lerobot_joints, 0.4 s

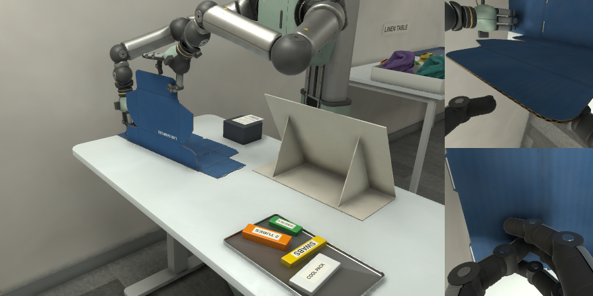R joints 72 24 -87 43 -76 0 -10, 628 -254 771, -7 12 -99, -45 88 14, 0, tips 0 1 141, 23 -4 143, 0 11 148, -23 -4 143. L joints 71 47 -63 117 -62 -8 90, 548 42 1044, 32 -62 -72, -33 64 -69, 40, tips 0 30 129, 23 -99 132, 0 -28 130, -23 -101 131. Torso joints 747. Base. Camera 822 1363 1361, -32 -87 -38, -94 34 2
{"right_j1.pos": 71.7, "right_j2.pos": 24.3, "right_j3.pos": -87.4, "right_j4.pos": 42.9, "right_j5.pos": -76.0, "right_j6.pos": 0.1, "right_j7.pos": -10.1, "right_grip.pos": 0, "right_thumb_x.pos": 0.0, "right_thumb_y.pos": 1.4, "right_thumb_z.pos": 140.9, "right_index_x.pos": 23.0, "right_index_y.pos": -4.5, "right_index_z.pos": 143.1, "right_middle_x.pos": 0.0, "right_middle_y.pos": 11.1, "right_middle_z.pos": 148.2, "right_ring_x.pos": -23.0, "right_ring_y.pos": -4.2, "right_ring_z.pos": 143.2, "left_j1.pos": 70.9, "left_j2.pos": 47.2, "left_j3.pos": -63.4, "left_j4.pos": 117.2, "left_j5.pos": -62.4, "left_j6.pos": -8.0, "left_j7.pos": 89.6, "left_grip.pos": 32, "left_thumb_x.pos": 0.0, "left_thumb_y.pos": 29.5, "left_thumb_z.pos": 129.1, "left_index_x.pos": 23.0, "left_index_y.pos": -99.4, "left_index_z.pos": 132.0, "left_middle_x.pos": 0.0, "left_middle_y.pos": -28.3, "left_middle_z.pos": 130.5, "left_ring_x.pos": -23.0, "left_ring_y.pos": -101.1, "left_ring_z.pos": 130.6, "t1.pos": 746.6, "forward.pos": 0.0, "left.pos": 0.0, "turn_left.pos": 0.0}

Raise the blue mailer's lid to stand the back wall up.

{"right_j1.pos": 71.2, "right_j2.pos": 24.0, "right_j3.pos": -87.7, "right_j4.pos": 42.3, "right_j5.pos": -75.5, "right_j6.pos": -0.1, "right_j7.pos": -10.0, "right_grip.pos": 0, "right_thumb_x.pos": 0.0, "right_thumb_y.pos": 7.7, "right_thumb_z.pos": 137.6, "right_index_x.pos": 23.0, "right_index_y.pos": -3.5, "right_index_z.pos": 143.1, "right_middle_x.pos": 0.0, "right_middle_y.pos": -4.8, "right_middle_z.pos": 142.2, "right_ring_x.pos": -23.0, "right_ring_y.pos": -4.0, "right_ring_z.pos": 143.3, "left_j1.pos": 69.7, "left_j2.pos": 45.9, "left_j3.pos": -63.7, "left_j4.pos": 127.4, "left_j5.pos": -64.0, "left_j6.pos": -14.4, "left_j7.pos": 99.0, "left_grip.pos": 32, "left_thumb_x.pos": 0.0, "left_thumb_y.pos": 29.5, "left_thumb_z.pos": 129.2, "left_index_x.pos": 23.0, "left_index_y.pos": -103.4, "left_index_z.pos": 128.2, "left_middle_x.pos": 0.0, "left_middle_y.pos": -28.4, "left_middle_z.pos": 130.6, "left_ring_x.pos": -23.0, "left_ring_y.pos": -103.3, "left_ring_z.pos": 128.4, "t1.pos": 746.0, "forward.pos": 0.0, "left.pos": -0.1, "turn_left.pos": 0.0}
